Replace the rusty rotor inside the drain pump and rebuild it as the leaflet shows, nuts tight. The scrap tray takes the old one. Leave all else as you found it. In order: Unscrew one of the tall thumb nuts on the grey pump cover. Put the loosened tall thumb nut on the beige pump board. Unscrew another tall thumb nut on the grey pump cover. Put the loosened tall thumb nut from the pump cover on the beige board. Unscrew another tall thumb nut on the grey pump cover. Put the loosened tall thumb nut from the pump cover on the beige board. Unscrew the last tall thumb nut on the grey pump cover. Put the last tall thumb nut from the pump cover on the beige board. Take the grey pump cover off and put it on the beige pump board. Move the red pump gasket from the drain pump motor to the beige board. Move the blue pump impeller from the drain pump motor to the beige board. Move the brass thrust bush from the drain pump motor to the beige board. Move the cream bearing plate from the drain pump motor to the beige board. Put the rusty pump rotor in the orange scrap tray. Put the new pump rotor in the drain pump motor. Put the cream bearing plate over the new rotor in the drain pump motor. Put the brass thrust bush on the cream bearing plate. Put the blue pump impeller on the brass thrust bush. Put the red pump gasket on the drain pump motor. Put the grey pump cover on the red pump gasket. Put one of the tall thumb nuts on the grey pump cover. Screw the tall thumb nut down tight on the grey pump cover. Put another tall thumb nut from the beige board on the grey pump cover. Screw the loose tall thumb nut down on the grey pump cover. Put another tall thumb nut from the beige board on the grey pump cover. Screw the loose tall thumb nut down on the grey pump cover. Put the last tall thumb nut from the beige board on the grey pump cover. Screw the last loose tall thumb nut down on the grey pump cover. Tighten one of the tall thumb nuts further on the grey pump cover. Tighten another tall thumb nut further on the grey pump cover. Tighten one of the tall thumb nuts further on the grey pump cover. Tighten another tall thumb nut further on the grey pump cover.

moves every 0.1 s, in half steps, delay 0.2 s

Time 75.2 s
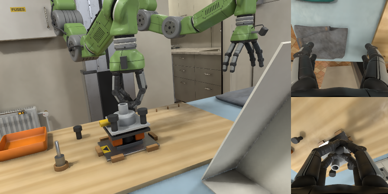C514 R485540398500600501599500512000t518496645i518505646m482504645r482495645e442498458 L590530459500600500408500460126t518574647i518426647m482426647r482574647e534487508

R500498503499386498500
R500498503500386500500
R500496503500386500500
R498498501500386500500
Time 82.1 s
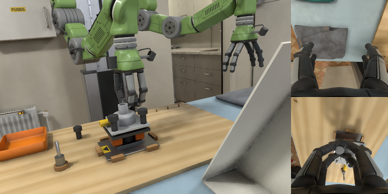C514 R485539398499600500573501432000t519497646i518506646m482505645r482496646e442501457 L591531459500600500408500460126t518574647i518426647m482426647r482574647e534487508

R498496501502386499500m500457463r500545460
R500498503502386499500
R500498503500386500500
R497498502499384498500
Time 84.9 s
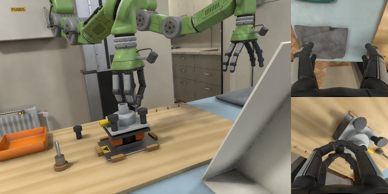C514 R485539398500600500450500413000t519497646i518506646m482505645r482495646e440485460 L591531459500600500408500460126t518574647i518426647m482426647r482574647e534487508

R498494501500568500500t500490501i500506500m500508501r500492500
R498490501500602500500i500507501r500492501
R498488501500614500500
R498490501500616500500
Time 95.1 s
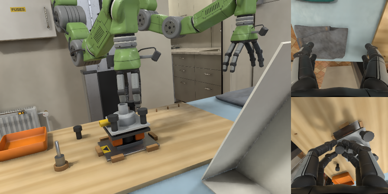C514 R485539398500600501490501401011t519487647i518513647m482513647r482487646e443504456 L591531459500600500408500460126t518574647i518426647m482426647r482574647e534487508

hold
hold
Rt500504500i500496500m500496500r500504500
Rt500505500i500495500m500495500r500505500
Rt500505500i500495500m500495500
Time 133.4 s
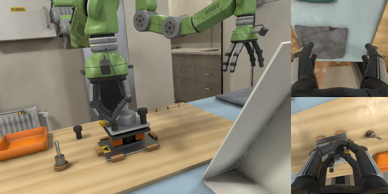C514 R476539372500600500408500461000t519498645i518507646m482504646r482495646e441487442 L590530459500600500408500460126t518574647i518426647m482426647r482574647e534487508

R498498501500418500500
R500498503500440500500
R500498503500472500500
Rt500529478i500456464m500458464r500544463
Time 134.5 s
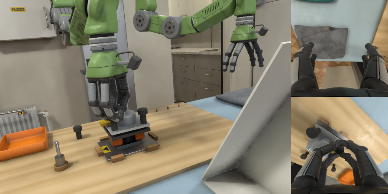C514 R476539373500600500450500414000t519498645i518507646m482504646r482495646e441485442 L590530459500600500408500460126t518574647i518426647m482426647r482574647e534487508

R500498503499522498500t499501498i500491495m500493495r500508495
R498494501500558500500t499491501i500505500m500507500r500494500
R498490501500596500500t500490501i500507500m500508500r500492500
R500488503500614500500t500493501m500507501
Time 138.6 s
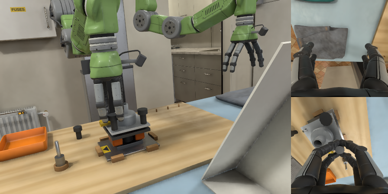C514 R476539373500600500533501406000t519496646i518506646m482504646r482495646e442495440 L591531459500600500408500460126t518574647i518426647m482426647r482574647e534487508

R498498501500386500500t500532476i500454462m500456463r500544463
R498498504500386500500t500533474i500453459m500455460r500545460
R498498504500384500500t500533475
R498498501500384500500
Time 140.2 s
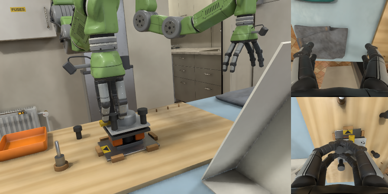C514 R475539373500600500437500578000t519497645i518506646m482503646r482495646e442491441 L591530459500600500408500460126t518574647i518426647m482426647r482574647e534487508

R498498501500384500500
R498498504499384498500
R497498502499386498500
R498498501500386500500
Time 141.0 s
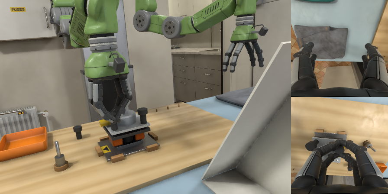C514 R476539373500600500427500432000t519497645i518506646m482504646r482495646e441487442 L590530459500600500408500460126t518574647i518426647m482426647r482574647e534487508

R500498503500476500500
Rt499530478i500455463m500458464r500543464
Rt499525483i500461472m500464473r500537473
R497498502499502498500t499526482i500460470m500462471r500538471
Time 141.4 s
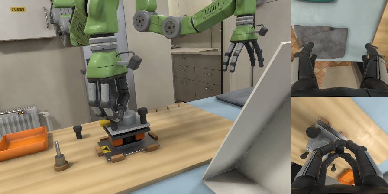C514 R476539373500600500450500413000t519497645i518506646m482504646r482495646e441486442 L590530459500600500408500460126t518574647i518426647m482426647r482574647e534487508

R497498502499508498500t500519488i500469480m500471481r500530481
R498496504500522500500t500503497i500489493m500492494r500510494
R500492503500560500500t500491500i500505499m500507500r500494500
R498490501500598500500t500491501i500507500m500509501r500492501
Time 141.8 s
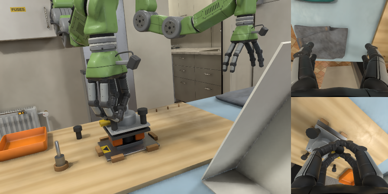C514 R476539373500600500443500418000t519496646i518506646m482505646r482495646e441486442 L591531459500600500408500460126t518574647i518426647m482426647r482574647e534487508

R498488501500614500500m500507501
R497490502500616500500i500505501
R497494502500616500500r500498500
R497496500500616500500
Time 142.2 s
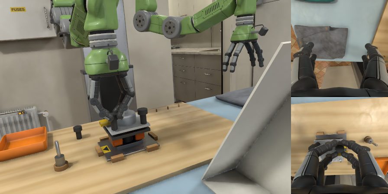C514 R476537373500600500401500484009t519487646i518512646m482513647r482487647e442488441 L591530459500600500408500460126t518574647i518426647m482426647r482574647e534487508

R498498501500616500500
R498500501500616500500
R498498501500618500500
R498498504500618500500
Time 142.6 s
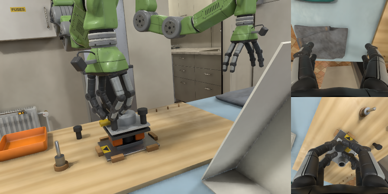C514 R475537372500600500425500566010t519487647i518513646m482513647r482487646e442490441 L591531459500600500408500460126t518574647i518426647m482426647r482574647e534487508

R498498504500616500500
R498498501500616500500
R498498501500616500500
R498498501500616500500
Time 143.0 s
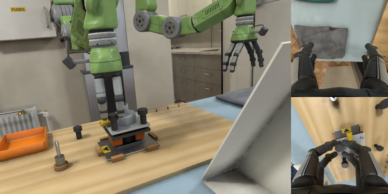C514 R475536373500600500505500600010t519487647i518513646m482513647r482487646e442492440 L591530459500600500408500460126t518574647i518426647m482426647r482574647e534487508

R497500502500618500500
R497500502500618500500
R498498501500616500500
R500498503500616500500
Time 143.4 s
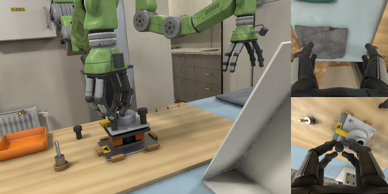C514 R475537373500600500581500559010t519487647i518513646m482513647r482487646e442493440 L591531459500600500408500460126t518574647i518426647m482426647r482574647e534487508

R498498501500616500500
R497498502500618500500
R497498502500618500500
R498498501500616500500
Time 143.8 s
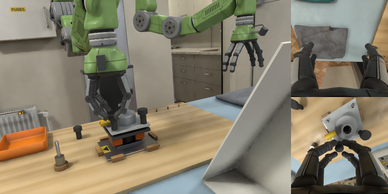C514 R476537373499600500597501474010t519487647i518513646m482513647r482487646e442494440 L591531459500600500408500460126t518574647i518426647m482426647r482574647e534487508

R498502501499616498500
R497508502499616498500
R497508502500616500500
R497508502500610500500
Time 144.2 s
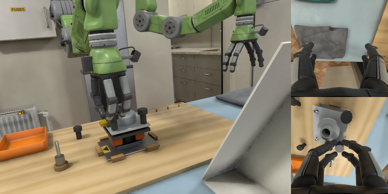C514 R476538373500600500530500405010t519487647i518513646m482513647r482487646e442495440 L591531459500600500408500460126t518574647i518426647m482426647r482574647e534487508

R500504503500568500500
hold
hold
R497498502499500498500
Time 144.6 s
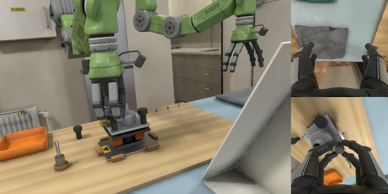C514 R476539373500600501489501401010t519487647i518513646m482513647r482487646e442495440 L591531459500600500408500460126t518574647i518426647m482426647r482574647e534487508

hold
hold
Rt500503500i500498500m500497500r500503500
Rt500505500i500496500m500495500r500505500
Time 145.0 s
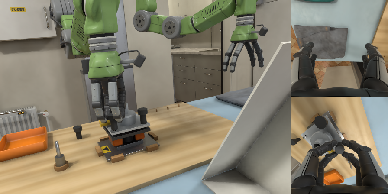C514 R476539373500600500489500401010t519487647i518513646m482513647r482487646e442496440 L590530459500600500408500460126t518574647i518426647m482426647r482574647e534487508

Ri500496500
Rt500505500i500496500m500495500r500505500
R498498501500496500500t500505500i500495500m500495500r500505500
R498498501500478500500r500505500
R498498501500456500500t500501500m500498500r500501500
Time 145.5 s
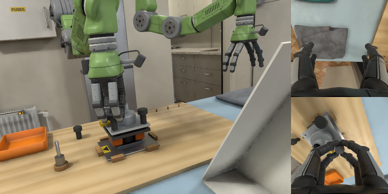C514 R476539373500600500490500401000t519493647i518509646m482508647r482492647e442496440 L591531459500600500408500460126t518574647i518426647m482426647r482574647e534487508

R497498502500426500500t500514493i500481491m500480490r500520490
R497498502500398500500t500523486i500468480m500467479r500533479
R498498501500388500500t500531478i500458467m500458466r500542466
R500498503500386500500t499532476i500456463m500456462r500544462
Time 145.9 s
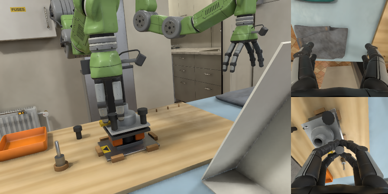C514 R476539373500600501533500406000t519496646i518507647m482505647r482494647e442495440 L591531459500600500408500460126t518574647i518426647m482426647r482574647e534487508

R500498503500386500500t499533475i500454461m500455460r500546460
R500498503500386500500
R498498504500386500500
R500498503500384500500
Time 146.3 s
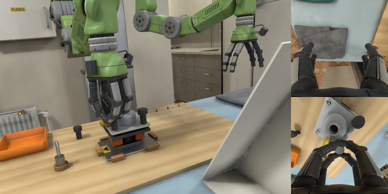C514 R476539373500600500593501464000t519498645i518507646m482504646r482495646e442494440 L590530459500600500408500460126t518574647i518426647m482426647r482574647e534487508

R500498503500384500500
R498498504500386500500
R498498504500386500500
R500498503500386500500
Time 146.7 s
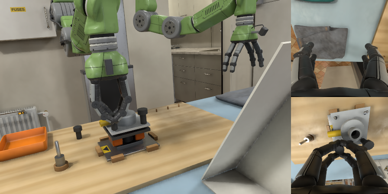C514 R475539373499600500587500549000t519498645i518507646m482504646r482495646e442493440 L590531459500600500408500460126t518574647i518426647m482426647r482574647e534487508

R498498504500386500500e499498498
R497498502500384500500
R497498502500384500500
R498498504500386500500
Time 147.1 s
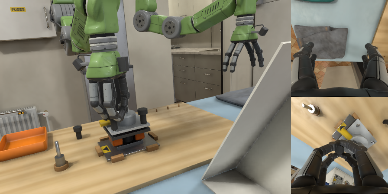C514 R475539373500600500519500598000t519498645i518507646m482504646r482495646e442493441 L590531459500600500408500460126t518574647i518426647m482426647r482574647e534487508

R498496504500386500500
R497496502500386500500
R498498501500386500500
R498498501500386500500
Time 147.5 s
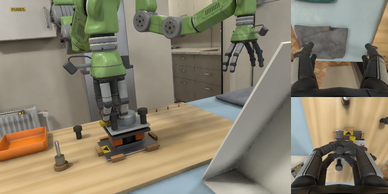C514 R475539373500600500429500570000t519498645i518507646m482504646r482495646e442491441 L591531459500600500408500460126t518574647i518426647m482426647r482574647e534487508

R497498502499386498500e499500498 Le503498498
R497498502499384498500
R498498501500386500500
R500498503500386500500
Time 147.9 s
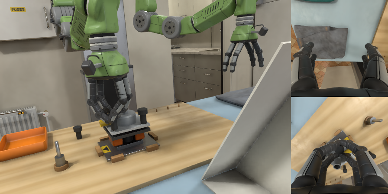C514 R475539373500600500400500502000t519498645i518507646m482504646r482495646e441490441 L591531459500600500408500460126t518574647i518426647m482426647r482574647e534487508

R498498504500386500500
R497498502500394500500
R498498501500432500500
hold
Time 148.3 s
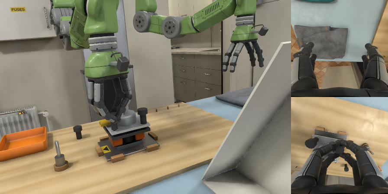C514 R476539373500600500434500425000t519498645i518507646m482504646r482495646e441487442 L590530459500600500408500460126t518574647i518426647m482426647r482574647e534487508

hold
Rt500530478i500456464m500458464r500543464
Rt500527481i500459469m500461469r500540469
R498496504500508500500t500519488i500468479m500470479r500531479
R498496504500522500500t499503496i500488493m500491493r500511493
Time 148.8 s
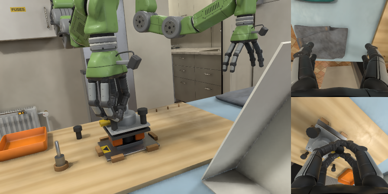C514 R476539372500600500450500414000t519498645i518507646m482504646r482495646e441487442 L590530459500600500408500460126t518574647i518426647m482426647r482574647e534487508

R498494501500560500500t499491501i500505500m500507500r500494500
R498488501500596500500t499490501i500507500m500508500r500492500
R497486502500614500500i500507501m500507501
R497490502500616500500r500495501
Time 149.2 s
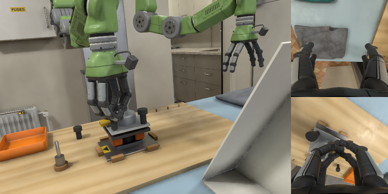C514 R476538372500600500424500435000t518492645i518507645m482507645r482493645e442488441 L591531459500600500408500460126t518574647i518426647m482426647r482574647e534487508

R498494501500618500500
R498498501500618500500
R498500501500616500500
R500498503500616500500
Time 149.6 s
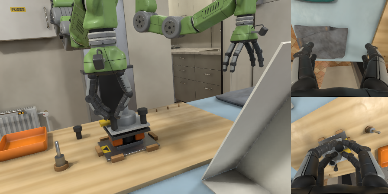C514 R475536373500600500402500517010t518487647i518513646m482513646r482487646e442490441 L591530459500600500408500460126t518574647i518426647m482426647r482574647e534487508

R498498504500616500500
R497498502498616501500
R498498501500616500500
R498500501500618500500
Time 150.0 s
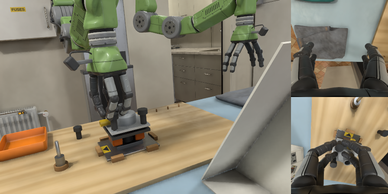C514 R475536373500600500451500587010t518487647i518513646m482513646r482487647e442492440 L591531459500600500408500460126t518574647i518426647m482426647r482574647e534487509

R498498501500618500500
R498498501500616500500
R497498502500616500500
R497498502500618500500
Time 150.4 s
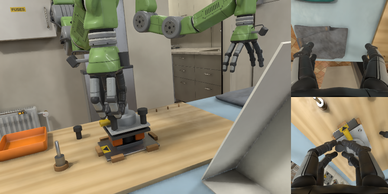C514 R475536373500600500538500593010t518487647i518513646m482513646r482487647e442493440 L591531459500600500408500460126t518574647i518426647m482426647r482574647e534487508

R498500504500616500500
R498498501500616500500
R498498501500616500500
R497498502500618500500
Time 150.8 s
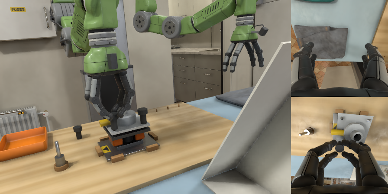C514 R475536373499600500596501530010t518487647i518513646m482513646r482487647e442494440 L591530459500600500408500460126t518574647i518426647m482426647r482574647e534487508

R498498501499616498500
R498500501499616498500
R497502502500618500500
R497506502500618500500
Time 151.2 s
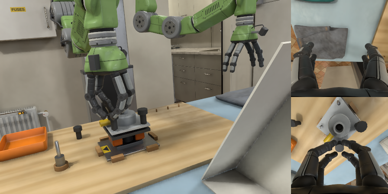C514 R476536373500600500583500444010t518487647i518513646m482513646r482487647e442495440 L591531459500600500408500460126t518574647i518426647m482426647r482574647e534487508

R498508501500616500500
R498508501500608500500
R498504504499568498500
R498500504
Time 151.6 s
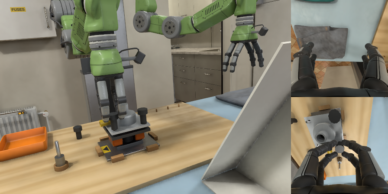C514 R476538373500600501509501400010t518487647i518513646m482513646r482487647e442496439 L591530459500600500408500460126t518574647i518426647m482426647r482574647e534487508

hold
R498498501500500500500
R498498501
Rt500503500i500498500m500498500r500503500
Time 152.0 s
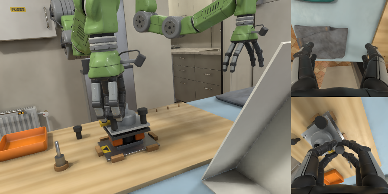C514 R476539373500600500490500401010t518487647i518513646m482513646r482487647e442496440 L591530459500600500408500460126t518574647i518426647m482426647r482574647e534487508

Rt500505500i500495500m500496500r500505500
hold
Rt500505500i500495500m500495500r500505500
Rt500505500i500495500m500495500r500505500
